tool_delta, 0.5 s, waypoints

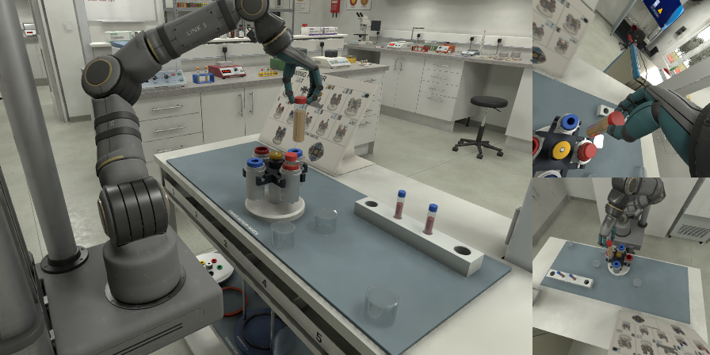R 76 173 795, 1 100 0, 99 -1 13, 21, tips 12 22 104, 18 56 106, 3 55 105. Base. Camera 462, 0 42 91, 100 -1 0

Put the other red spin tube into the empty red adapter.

R567426516500500498486t501512497i499491498m500497499
